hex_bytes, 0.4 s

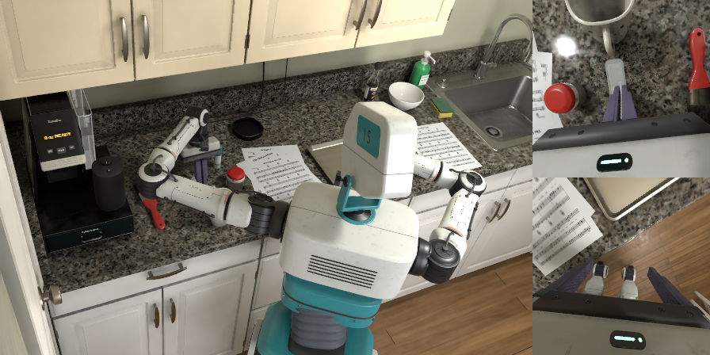R 447 1338 1292, 0 100 0, 97 0 -23, 128. L -53 1377 1366, 12 97 -23, -89 0 -46, 5. Base. Camera 1402, 8 69 72, 99 -12 0

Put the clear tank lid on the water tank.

80080080080080080000071D81369183B800725FFF800800800
